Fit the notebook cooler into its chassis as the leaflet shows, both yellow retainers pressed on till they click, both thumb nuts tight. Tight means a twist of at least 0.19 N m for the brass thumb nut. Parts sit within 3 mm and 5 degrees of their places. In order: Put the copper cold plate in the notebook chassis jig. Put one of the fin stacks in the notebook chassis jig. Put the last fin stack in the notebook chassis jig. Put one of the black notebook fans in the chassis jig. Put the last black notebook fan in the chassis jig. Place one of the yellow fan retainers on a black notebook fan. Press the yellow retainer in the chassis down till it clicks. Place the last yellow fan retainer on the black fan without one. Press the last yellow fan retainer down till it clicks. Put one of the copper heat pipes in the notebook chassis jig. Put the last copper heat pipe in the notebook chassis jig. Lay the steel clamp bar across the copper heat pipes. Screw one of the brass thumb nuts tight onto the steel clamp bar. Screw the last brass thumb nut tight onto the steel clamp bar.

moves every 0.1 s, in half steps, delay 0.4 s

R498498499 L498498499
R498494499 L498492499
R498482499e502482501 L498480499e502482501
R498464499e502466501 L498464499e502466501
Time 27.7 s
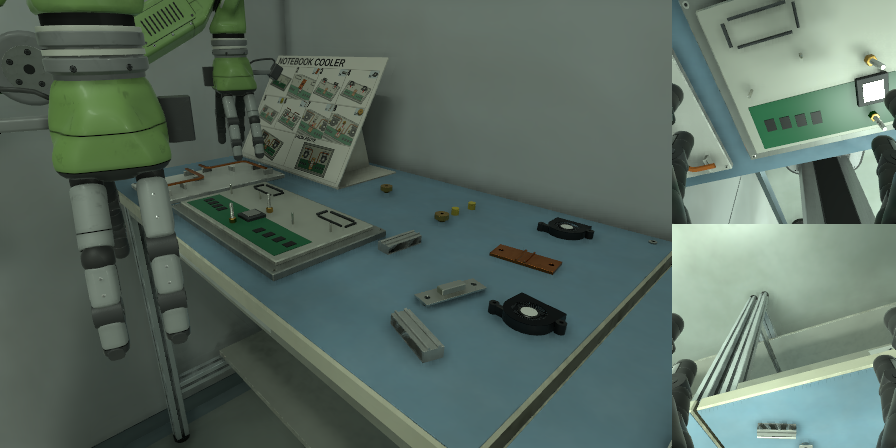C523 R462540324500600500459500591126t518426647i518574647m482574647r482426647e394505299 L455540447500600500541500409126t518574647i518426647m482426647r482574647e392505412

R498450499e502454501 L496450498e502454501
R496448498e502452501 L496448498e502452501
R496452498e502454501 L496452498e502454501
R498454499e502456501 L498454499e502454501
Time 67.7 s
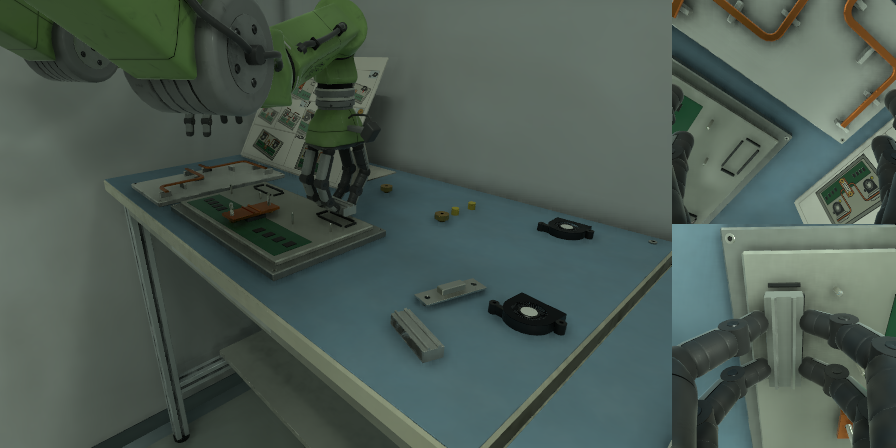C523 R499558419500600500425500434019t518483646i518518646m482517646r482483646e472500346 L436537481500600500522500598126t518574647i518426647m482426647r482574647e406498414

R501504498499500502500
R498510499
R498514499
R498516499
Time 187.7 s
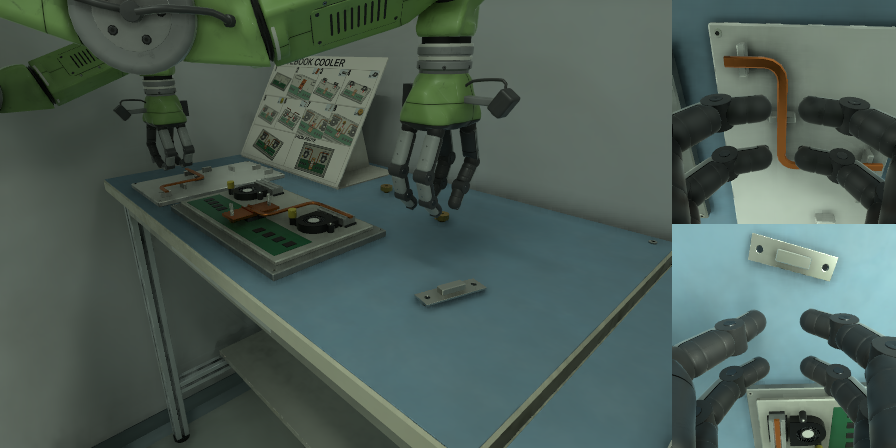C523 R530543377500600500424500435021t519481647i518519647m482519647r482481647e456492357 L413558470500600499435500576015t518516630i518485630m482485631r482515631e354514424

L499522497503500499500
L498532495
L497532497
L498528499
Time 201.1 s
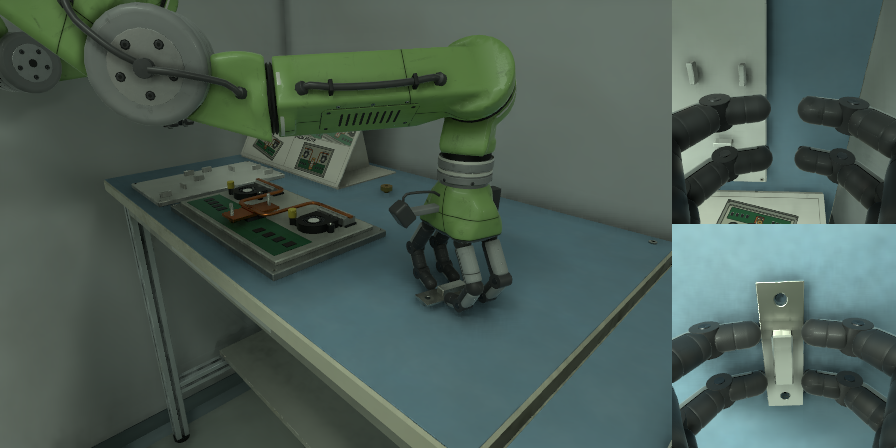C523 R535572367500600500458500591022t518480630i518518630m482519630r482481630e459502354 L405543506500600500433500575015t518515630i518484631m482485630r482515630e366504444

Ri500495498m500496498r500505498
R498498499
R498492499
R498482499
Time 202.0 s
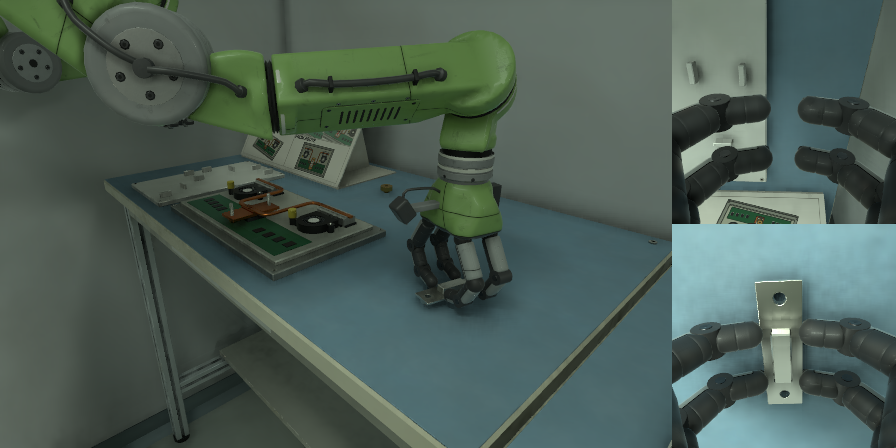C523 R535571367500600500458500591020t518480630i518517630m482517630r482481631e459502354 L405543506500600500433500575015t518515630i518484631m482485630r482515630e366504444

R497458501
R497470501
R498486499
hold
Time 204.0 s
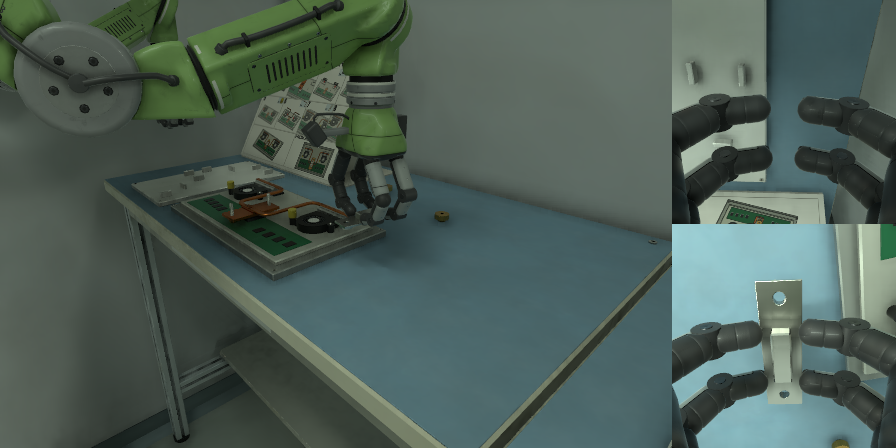C523 R508553388500600498450501586020t518480630i518517630m482517630r482481631e441505357 L405543506500600500433500574015t518515630i518484631m482485630r482515630e366504444

R415494561501492503500
R416496562501492503500
R419498561501490503500
R423500558501490503500
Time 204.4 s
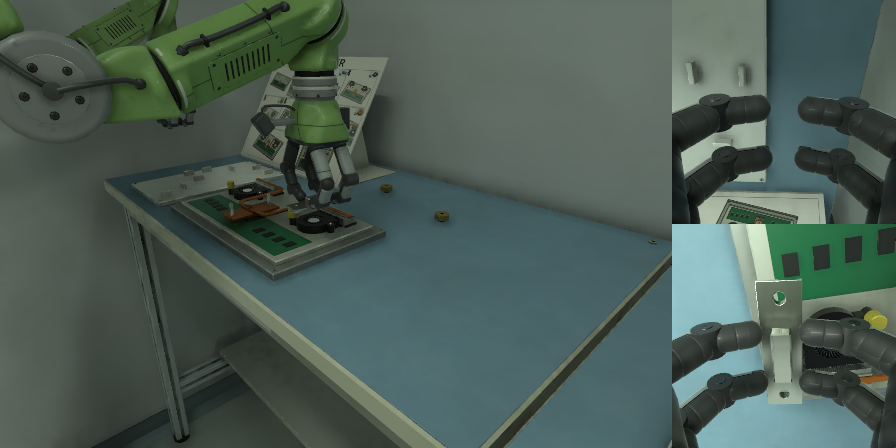C523 R490552401500600498444502583020t518480630i518517630m482517630r482481630e431507357 L405543506500600500433500575015t518515630i518484631m482485630r482515630e366504444

R433502549502494501500
R448508539500496500500
R462514527499496502500
R479516513
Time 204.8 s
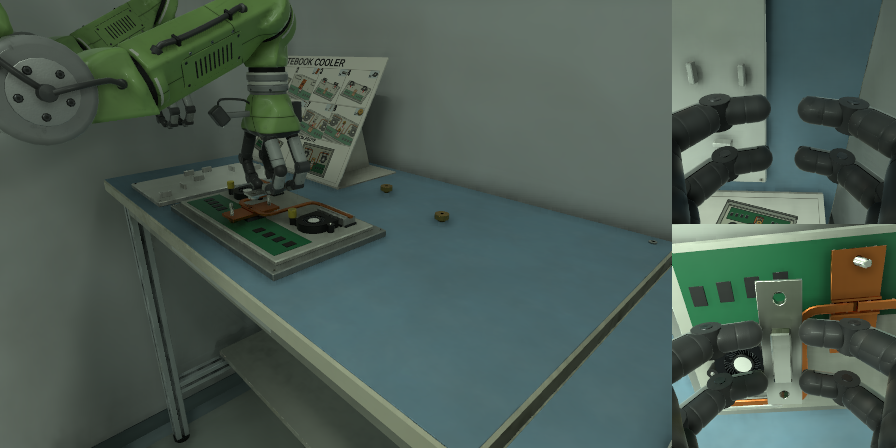C523 R473552414499600497439502579020t518480630i518517630m482517630r482481630e426508358 L405543506500600500433500575015t518515630i518484631m482485630r482515630e366504444

R492514503
R501506498
R501502498
hold
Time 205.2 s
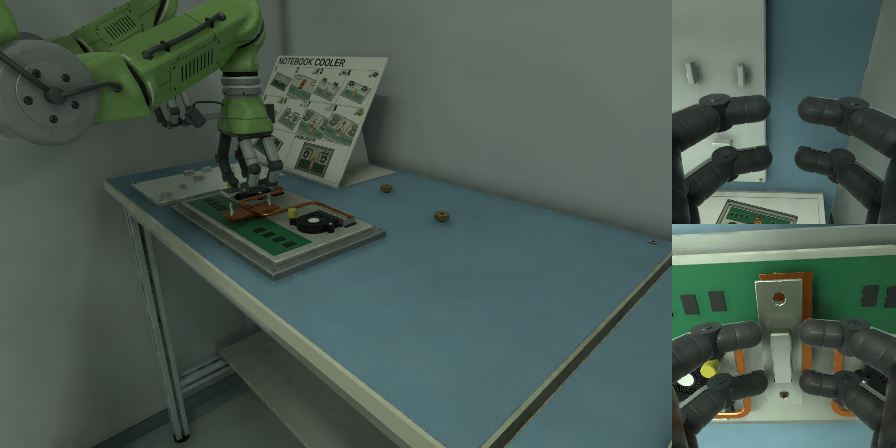C523 R463554422499600496436502577020t518480630i518517630m482517630r482481630e424509360 L405543506500600500433500575015t518515630i518484631m482485630r482515630e366504444

hold
R499502497504500500500
R502508496506500501500
R502516496506500501500
R501520498504500500500
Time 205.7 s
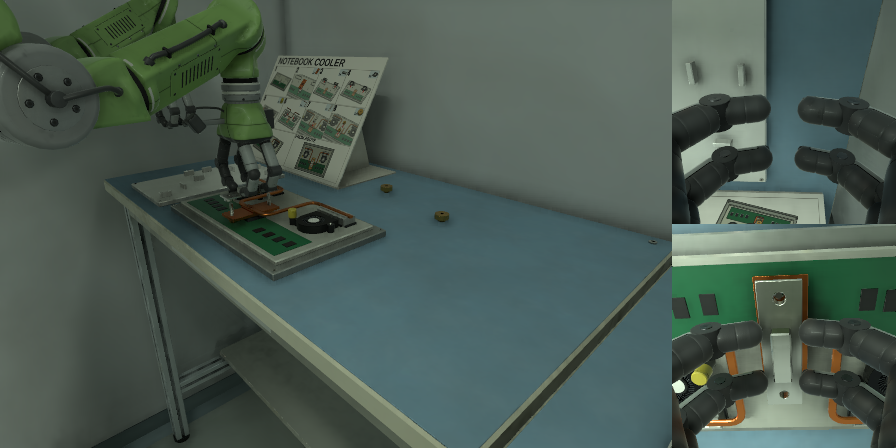C523 R462556423499600497436502577020t518480630i518517630m482517630r482481630e424509360 L405543506500600500433500575015t518515630i518484631m482485630r482515630e366504444

R499522497
R499518497
R499512497
R499506497
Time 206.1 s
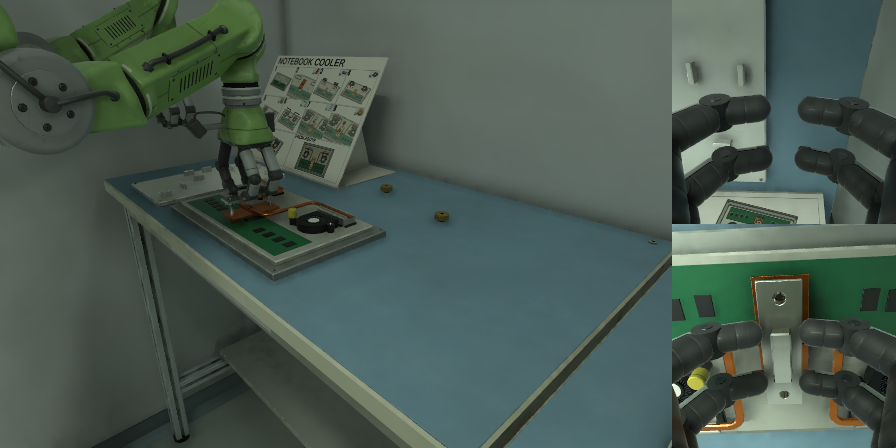C523 R463558423498600500436499577020t518480630i518517630m482517630r482481630e423511358 L405543506500600500433500575015t518515630i518484631m482485630r482515630e366504444

hold
hold
R499500497i500497498m500497499r500504498
Rt500501500i500499500m500499500r500501500
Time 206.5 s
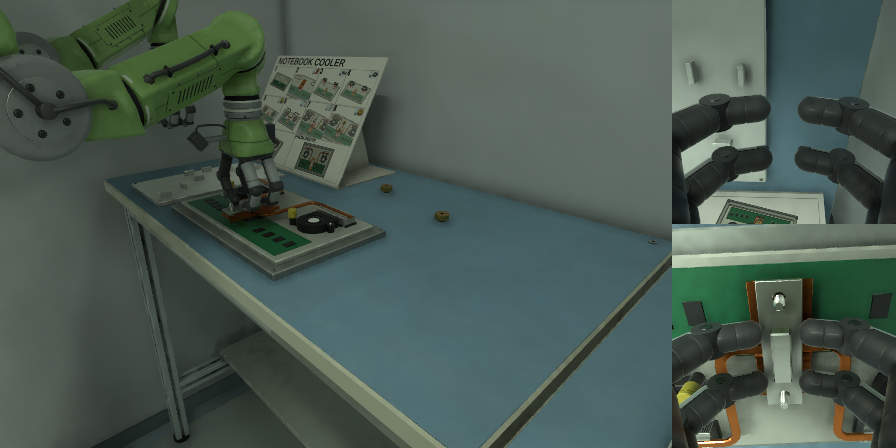C523 R463562422498600501436498577020t518480630i518517630m482517630r482481630e423512357 L405543506500600500433500575015t518515630i518484631m482485630r482515630e366504444

Rt500499500i500501500m500501500r500499500
Rt500498500r500498500
Rt500497500i500502500m500503500r500497500
Rt500494500i500508500m500507500r500493500
Rm500507500r500495500
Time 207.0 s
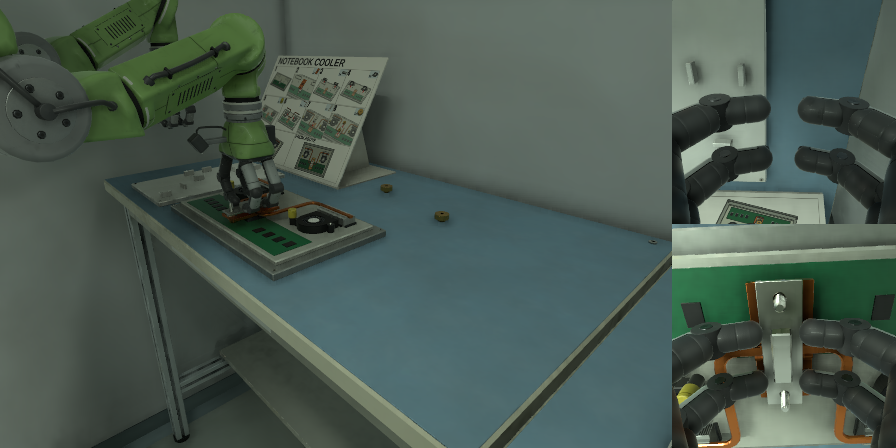C523 R463563422498600501436498577020t518481630i518517630m482517630r482481630e423512357 L405543506500600500433500575015t518515630i518484631m482485630r482515630e366504444

Rt500497500
hold
hold
hold
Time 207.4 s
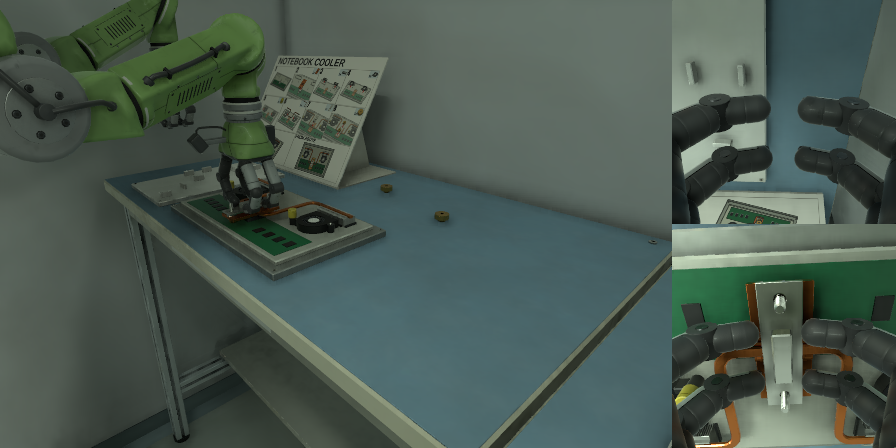C523 R463563422498600501436498577026t518477630i518519631m482520630r482478630e423512357 L405543506500600500433500575015t518515630i518484631m482485630r482515630e366504444

R499492497
R499482497
R500472500500498500500
R500464500500492500500
R501468507500478500500
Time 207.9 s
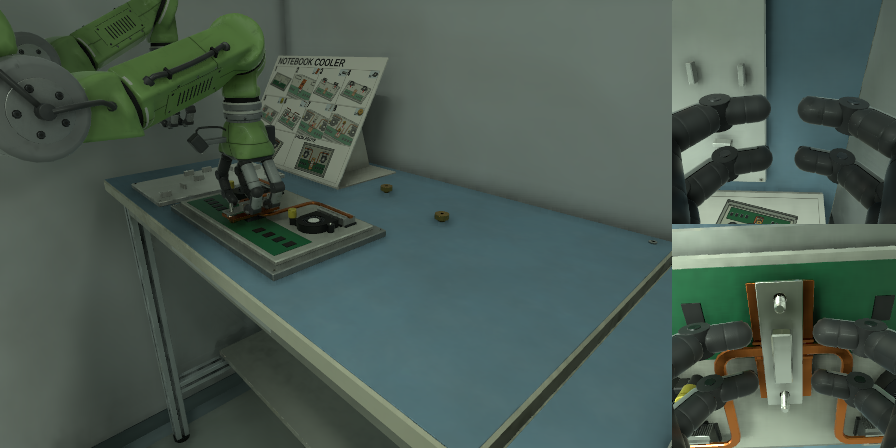C523 R463563422498600501436498577035t518474630i518525631m482525630r482475631e423512357 L405543506500600500433500575015t518515630i518484631m482485630r482515630e366504444

R503476514500462500500
R506486520498446499500
R506494522498436499500
R507498525501434498500
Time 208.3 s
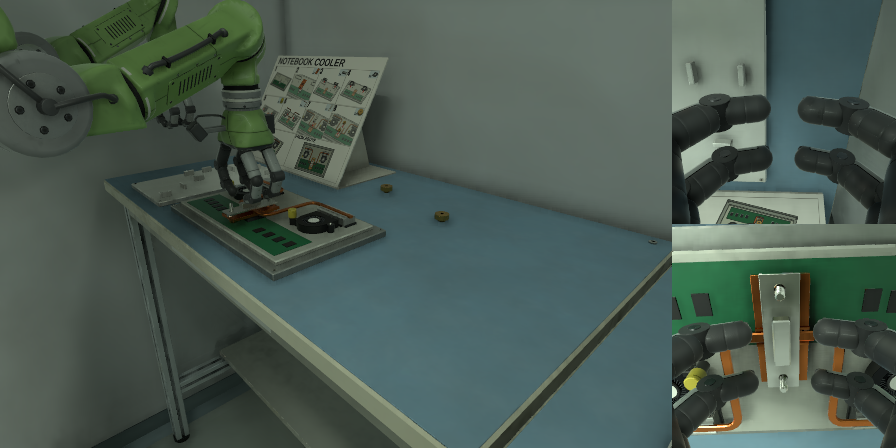C523 R463558423499600501435498576035t518474630i518525631m482525630r482475631e423511358 L405543506500600500433500575015t518515630i518484631m482485630r482515630e366504444

R507498525503432499500
R508502523500430500500
R507502525501430498500
R507502525501432498500
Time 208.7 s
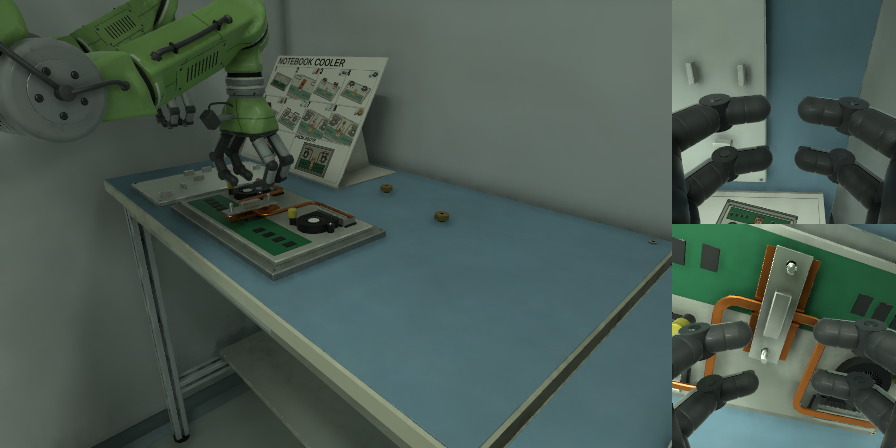C523 R464554427499600500411499546035t518474630i518525631m482525630r482475631e426508362 L405543506500600500433500575015t518515630i518484631m482485630r482515630e366504444

R507502525501432498500
R507502525503432499500
R508502523502432501500
R506502522502436501500
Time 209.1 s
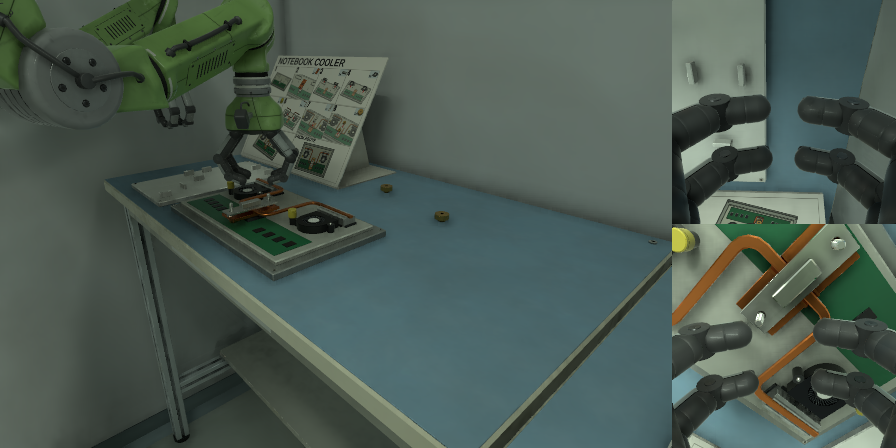C523 R465554432499600499400499503035t518474630i518525631m482525630r482475631e428506367 L405543506500600500433500575015t518515630i518484631m482485630r482515630e366504444

R506500520501444498500
R504500515501454498500
R504500511503464499500
R501500507502476501500
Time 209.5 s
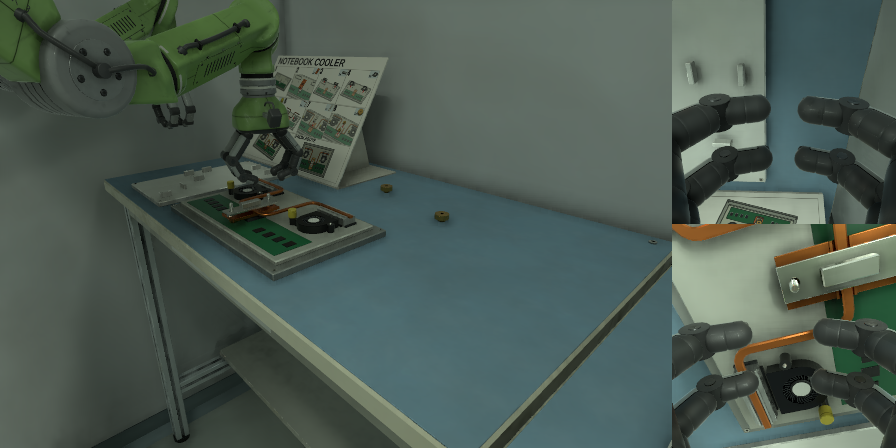C523 R467555438499600499414499448035t518474630i518525631m482525630r482475631e430504372 L405543506500600500433500575015t518515630i518484631m482485630r482515630e366504444

R501498503500486500500
R500498500
Re499490497
hold
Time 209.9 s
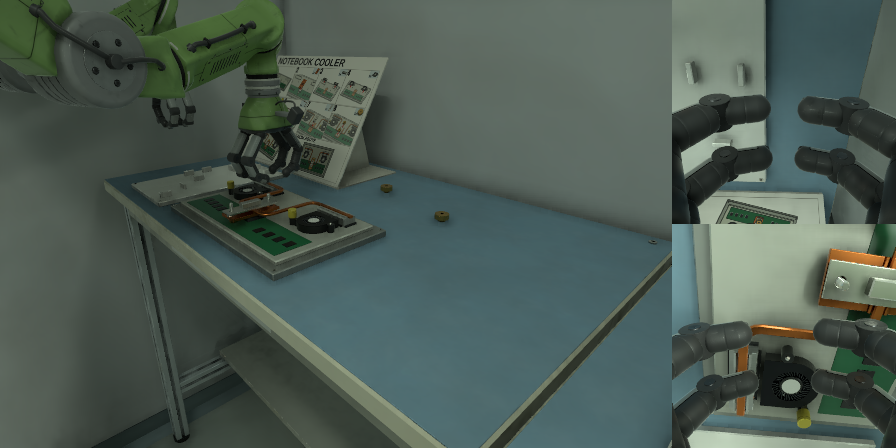C523 R468556442500600500438500422035t518474630i518525631m482525630r482475631e432502375 L405543506500600500433500575015t518515630i518484631m482485630r482515630e366504444

hold
hold
B506495500
B516487500
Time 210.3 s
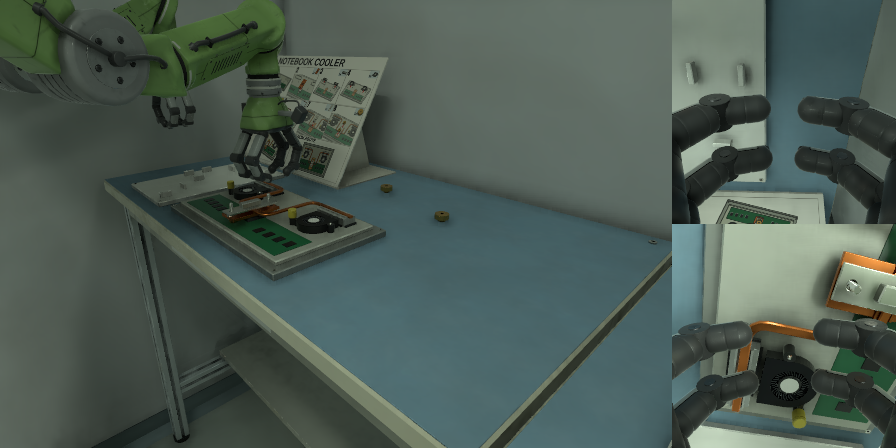C523 R469556443500600500443500418035t518474630i518525631m482525630r482475631e432501376 L405543506500600500433500575015t518515630i518484631m482485630r482515630e366504444

B528478500
B537470500
B544464500
B547462500
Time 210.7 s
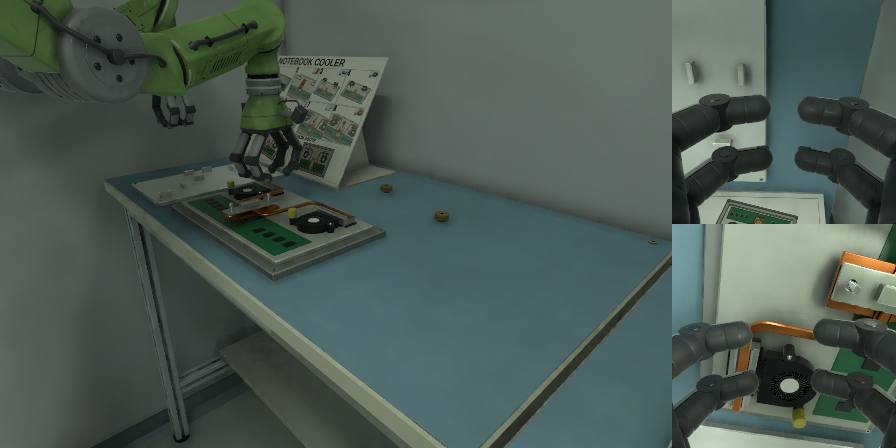C523 R469556443500600500443500418035t518474630i518525631m482525630r482475631e433501376 L405543506500600500433500575015t518515630i518484631m482485630r482515630e367504444

B547462500
B543465500
R490494498501498498500 B536471500
B527478500
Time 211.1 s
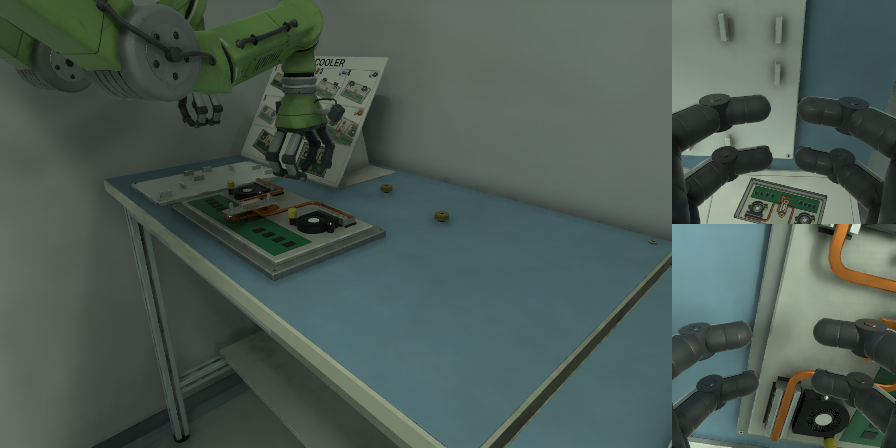C523 R488556443500600500443500418035t518474630i518525631m482525630r482475631e452501376 L424543506500600500433500574015t518515630i518484631m482485630r482515630e386504444

B516487500
hold
hold
hold
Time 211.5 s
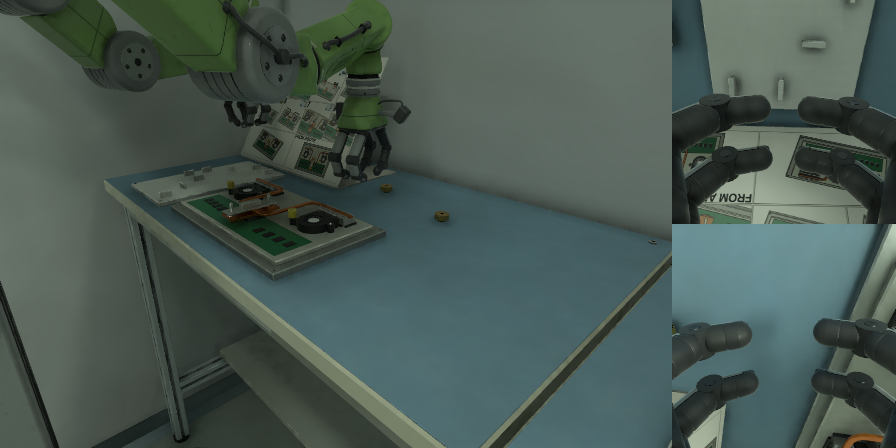C523 R513556444500600500443500418035t518474630i518525631m482525630r482475631e475501376 L449543507500600500433500575015t518515630i518484631m482485630r482515630e409504445

hold
R504502500
hold
hold
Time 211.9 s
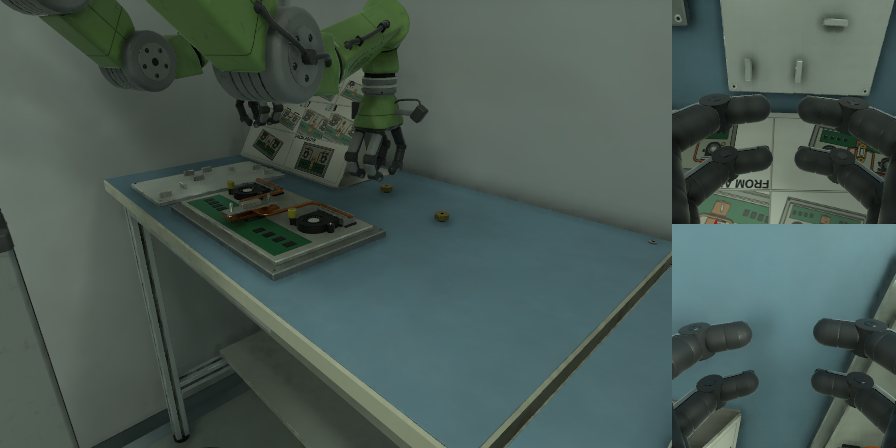C523 R518556444500600500444500417035t518474630i518525631m482525630r482475631e480501376 L454543507500600500433500575015t518515630i518484631m482485630r482515630e414504445

hold
hold
hold
R499498502500492500500
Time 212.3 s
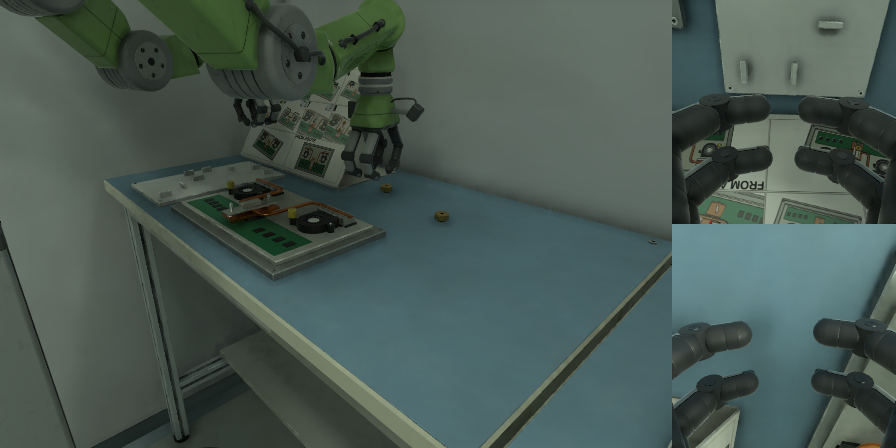C523 R517556444500600500444500417035t518474630i518525631m482525630r482475631e480501377 L453543508500600500433500574015t518515630i518484631m482485630r482515630e414504445

R502500505500484500500
R507500509502470501500
R507500514501454503500
R508496521501442503500
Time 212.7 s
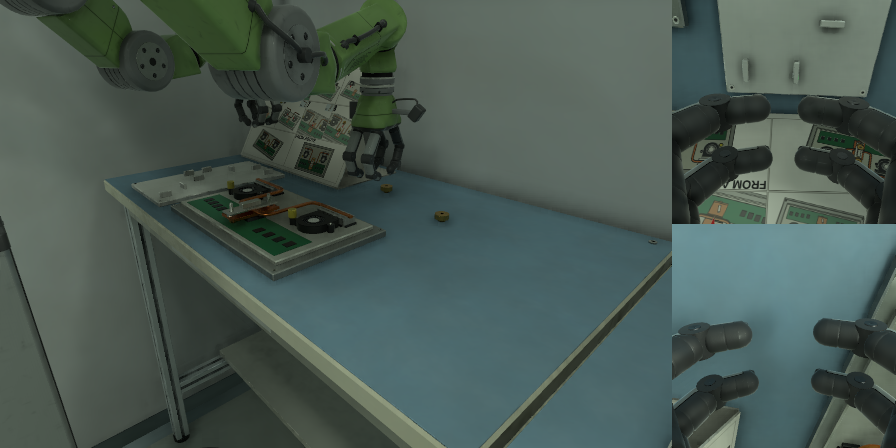C523 R517556444500600500444500417035t518474630i518525631m482525630r482475631e480501377 L453543507500600500433500575015t518515630i518484631m482485630r482515630e414504445

R507496525501434503500 L499498497
R507498525501432503500
R507498525501430503500
R509498524501430503500
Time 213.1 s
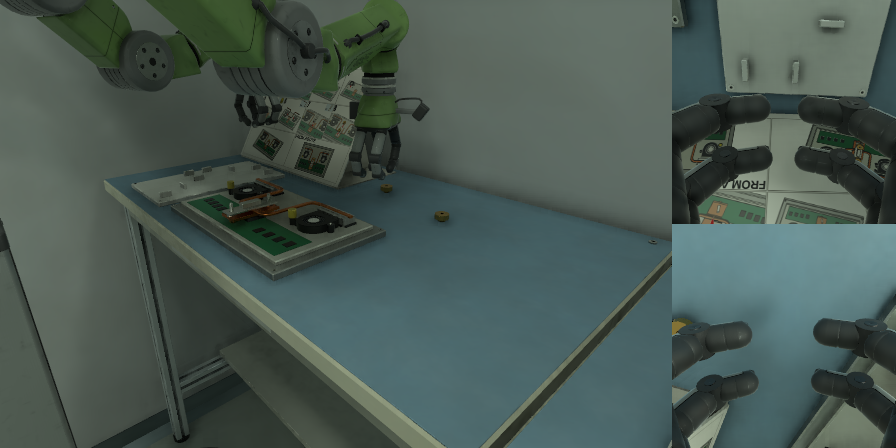C523 R518556447499600500463500407035t518474630i518525631m482525630r482475631e482500379 L453543508500600500433500574015t518515630i518484631m482485630r482515630e414504445

R509498524501430503500
R509498526501432503500
R509498526499432502500
R507498525499432502500
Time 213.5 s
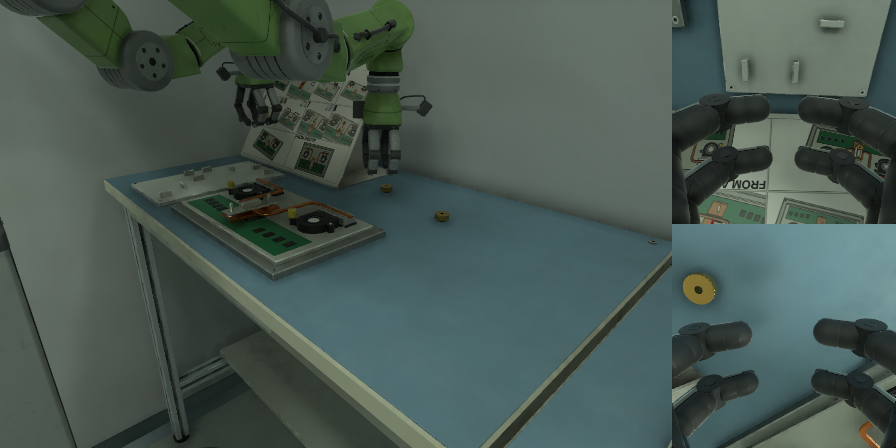C523 R520556452497600499512500401035t518474630i518525631m482525630r482475631e485496385 L453543508500600500433500574015t518515630i518484631m482485630r482515630e414504445

R507500525499432502500
R506504520499436502500
R507506518499446502500
R505510513500460500500
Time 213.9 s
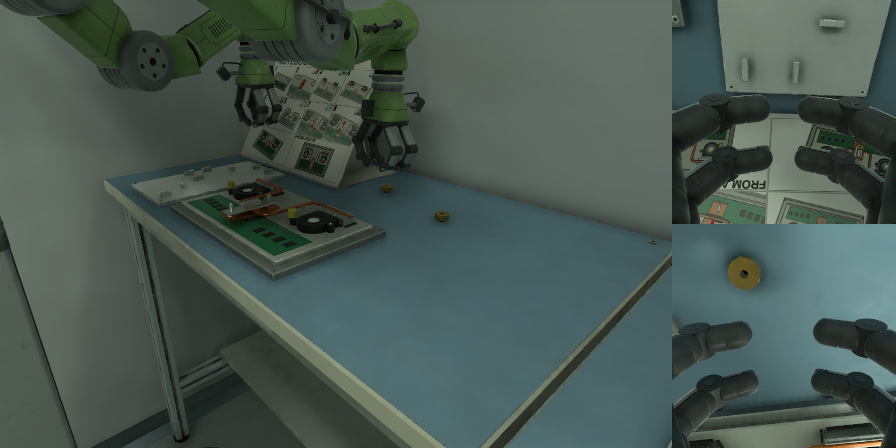C523 R522556458496600497559500420035t518474630i518525631m482525630r482475631e488490392 L453543508500600500433500575015t518515630i518484631m482485630r482515630e414504445

R503516508500472500500
R501518503500486500500
R500514500
R500508496
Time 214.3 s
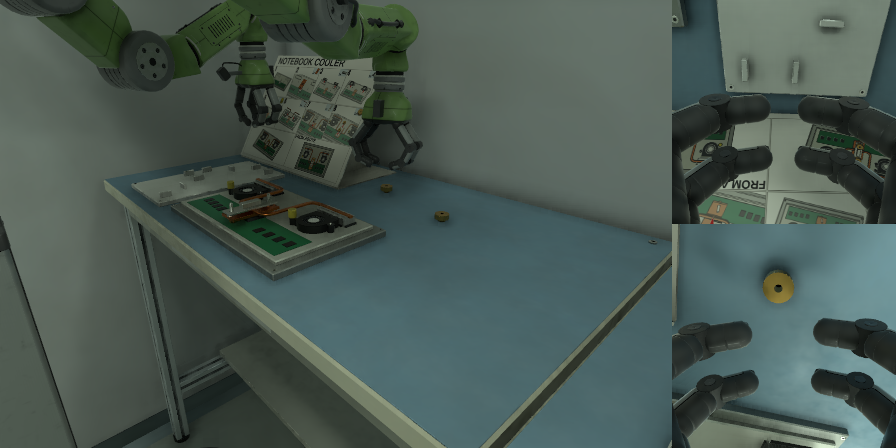C523 R523557463496600493589500455035t518474630i518525631m482525630r482475631e491485399 L453543508500600500433500575015t518515630i518484631m482485630r482515630e414504445

hold
hold
hold
hold
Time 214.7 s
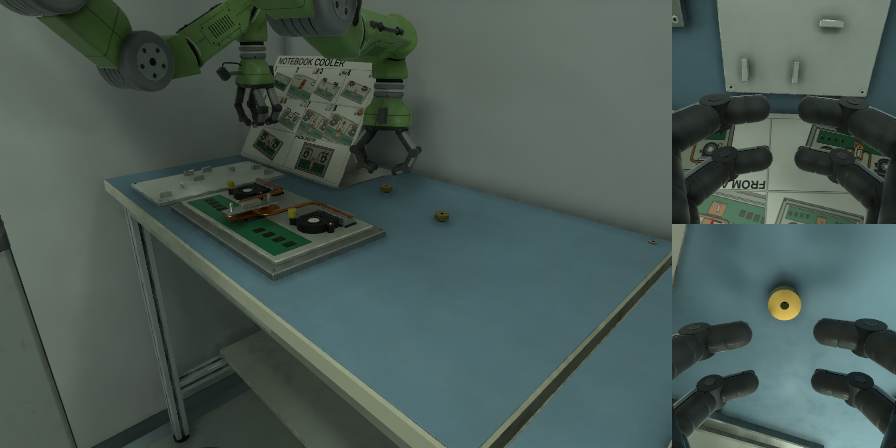C523 R524561465497600492594500467035t518474630i518525631m482525630r482475631e492484402 L453543508500600500433500575015t518515630i518484631m482485630r482515630e414504445

hold
hold
R502500496
hold
R500498496
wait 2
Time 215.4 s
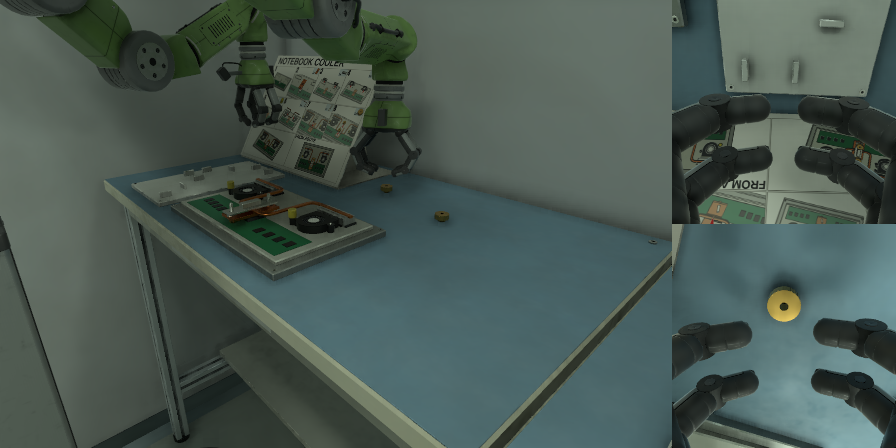C523 R524561465497600492594500467035t518474630i518525631m482525630r482475631e491485401 L453543508500600500433500574015t518515630i518484631m482485630r482515630e414504445

R499504497
R499512497
R501522498
R501530498
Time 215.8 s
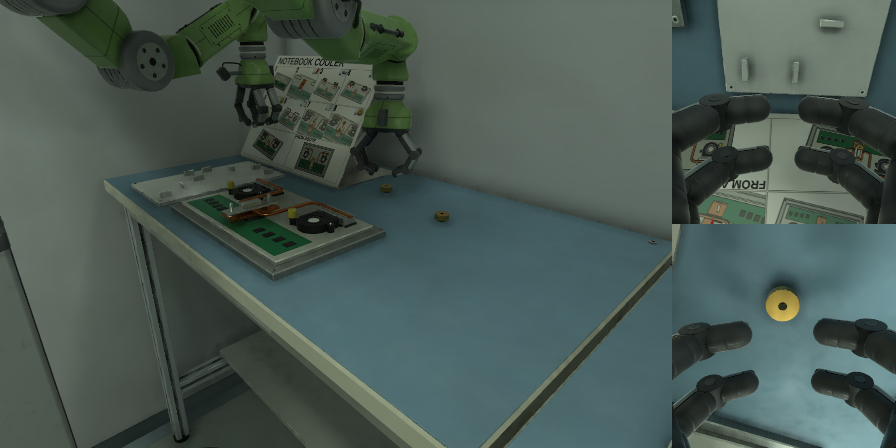C523 R524561465497600493594500467035t518474630i518525631m482525630r482475631e492485401 L453543508500600500433500575015t518515630i518484631m482485630r482515630e414504445

R499532497
R499526497
R499518497
R499510497
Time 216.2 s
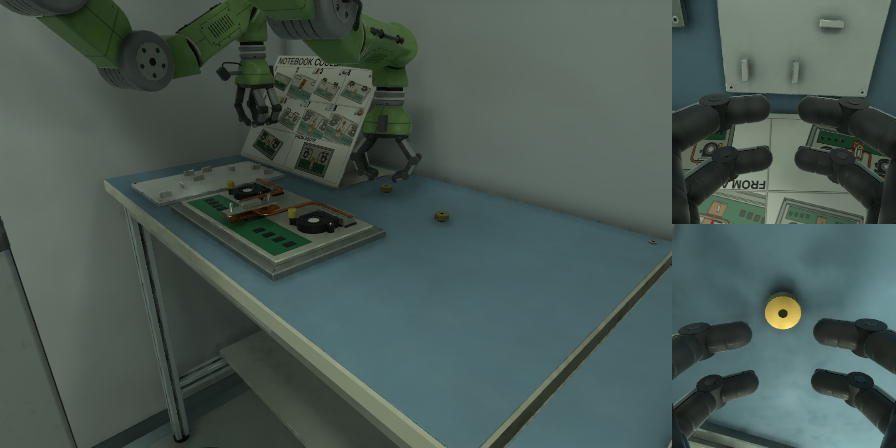C523 R524565465497600492594500467035t518474630i518525631m482525630r482475631e492485402 L453543508500600500433500574015t518515630i518484631m482485630r482515630e414504445

R499504497
hold
hold
Rt500504500i500497500m500497500r500503500
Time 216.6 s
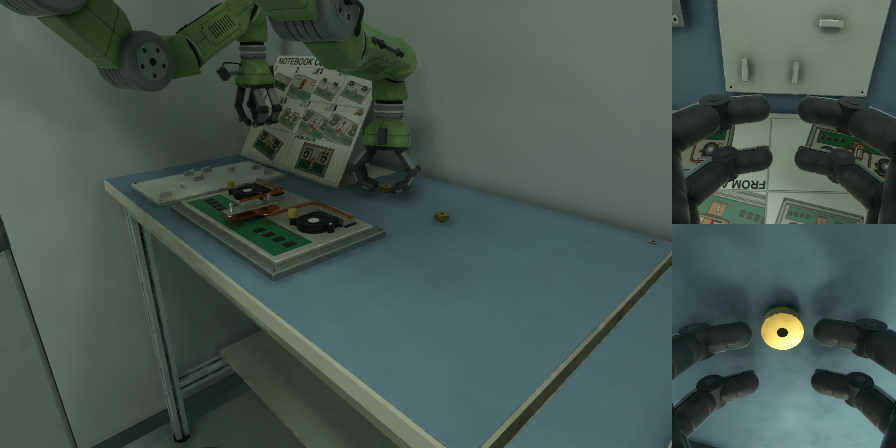C523 R524570465497600492594500467035t518474630i518525631m482525630r482475631e493485403 L453543508500600500433500575015t518515630i518484631m482485630r482515630e414504445

Rt500506500i500492500m500492500r500508500
Ri500490500m500489500r500510500
Ri500495500m500495500r500505500
Rt500502500i500495500m500495500r500505500
Rt500499499i500497498m500498498r500502498
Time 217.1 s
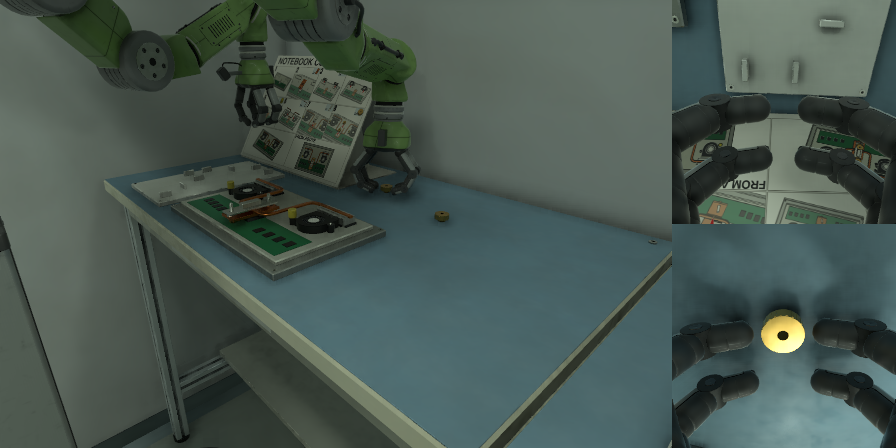C523 R524571465497600492594500467032t518476630i518524631m482524630r482476631e493486404 L453543508500600500433500575015t518515630i518484631m482485630r482515630e414504445

Rt500503498i500491496m500493496r500508496
Rt500506496i500487492m500489493r500511493
Rt500508496i500487493m500489494r500511494
Rt500511495i500486493m500490496r500510496
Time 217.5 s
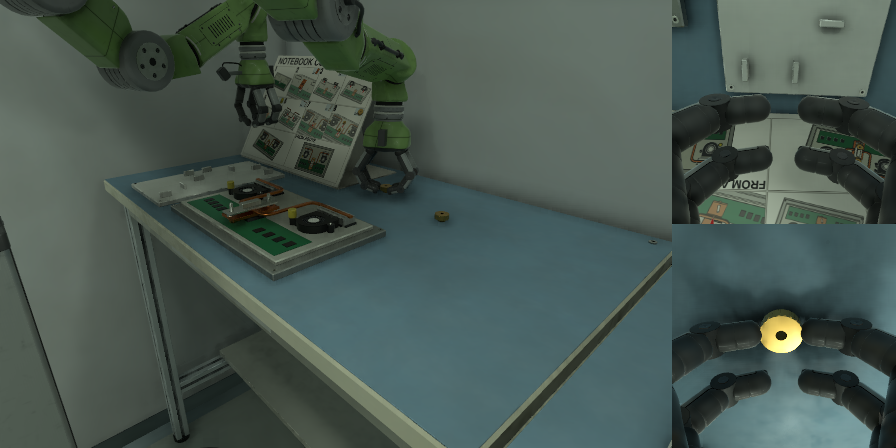C523 R524571465497600492594500467022t518480631i518517631m482516630r482484631e493486404 L453543508500600500433500575015t518515630i518484631m482485630r482515630e414504445

Ri500485494m500494499r500506499
R500494496i500485493
R500488496t501509496i500485493
R499480497t501507497i500488494m500497499r500503499
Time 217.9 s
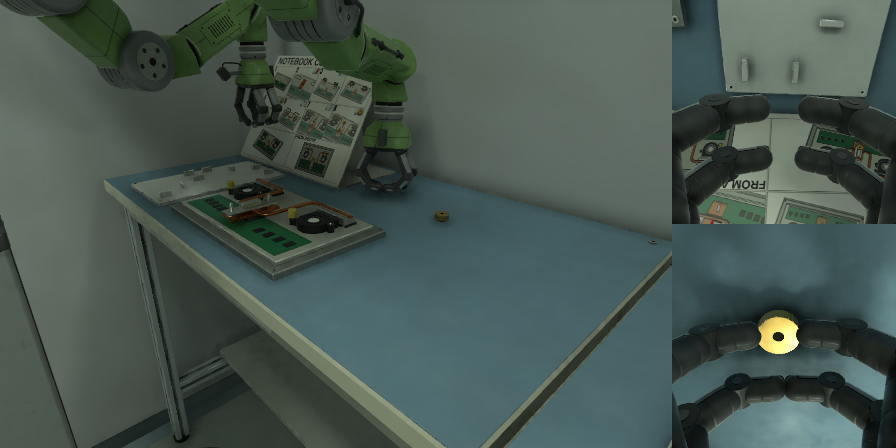C523 R524571465497600492594500467019t518480629i518515629m482507625r482493625e493486404 L453543508500600500433500575015t518515630i518484631m482485630r482515630e414504445

R499474497t500505498i500490495m500499500r500501500
R499464497t500504499i500493497m500502501r500498501
R500456496t500503499i500494498m500503502r500497502
R498450495t500503499i500495498m500504502r500496502
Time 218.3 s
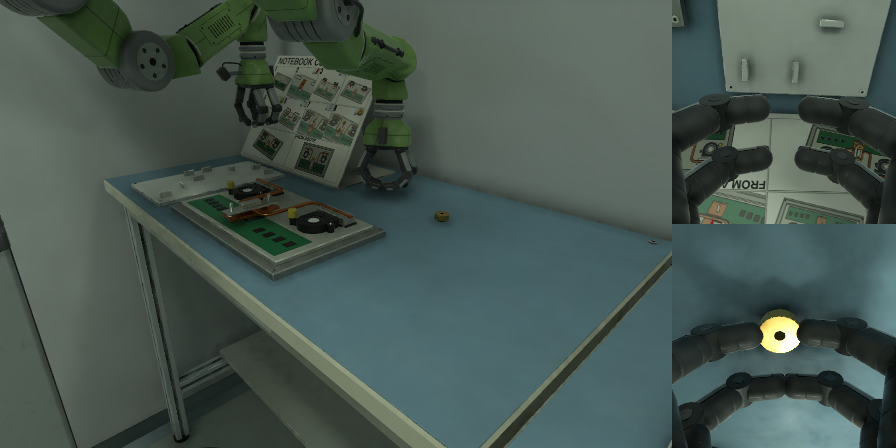C523 R524569465497600493594500467019t518481630i518515631m482506627r482494627e492486403 L453543508500600500433500575015t518515630i518484631m482485630r482515630e414504445

R500448496t500503499i500496499
R499456497t500502499m500503501r500497501
R499470497i500497498m500502501
R499486497m500502501r500498501
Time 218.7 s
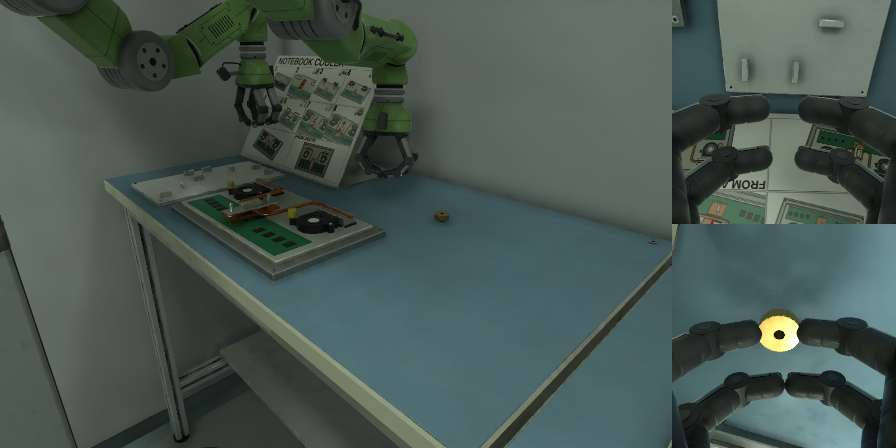C523 R524562465497600493594500467020t519480631i518516631m482508628r482492628e492485402 L453543508500600500433500575015t518515630i518484631m482485630r482515630e414504445

Rt500503499i500496498m500500501r500499500
Rt500505498i500493497m500498499r500502499
Rt500506498i500492496m500495498r500504498
R498498495500498500500t500506497i500491496r500505498
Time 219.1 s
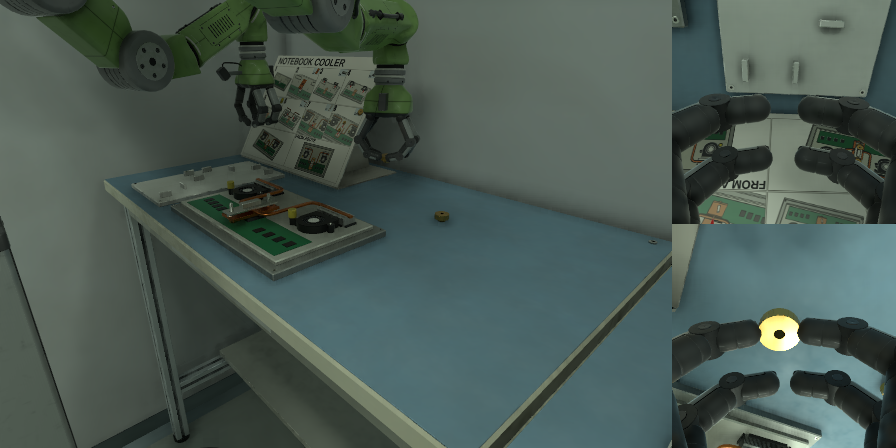C523 R524554465498600493594500467021t519480631i518516632m482512629r482489629e491483401 L453543508500600500433500574015t518515630i518484631m482485630r482515630e414504445

R492498488t500505498r500503499
R486496477500496500500t500504498i500492497m500500499r500501500
R472494459500490500500t500503498i500493497m500502500r500498501
R457494442500486500500i500495498m500503501r500497501
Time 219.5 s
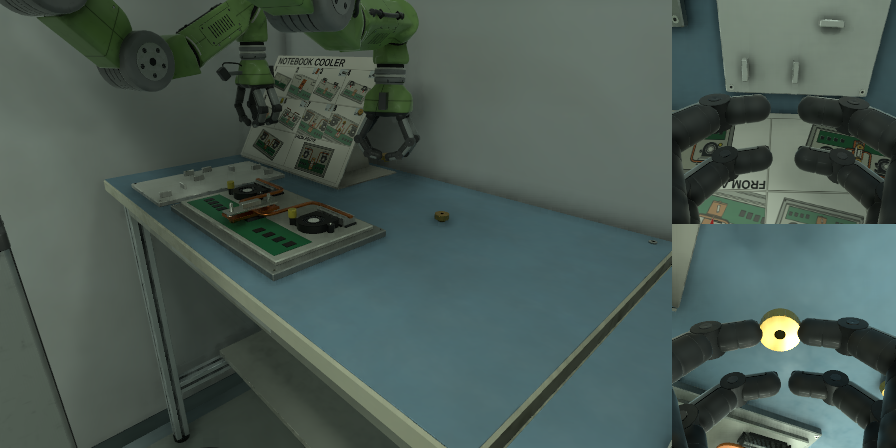C523 R524554465497600492594500467020t519480631i518516631m482509629r482490628e491483401 L453543508500600500433500575015t518515630i518484631m482485630r482515630e414504445

R442494427500484500500t500502499m500503502r500497501
R434494421500482500500i501496498r500497501
R430494420498482499500r500499501
R426494424497480501500t500503499
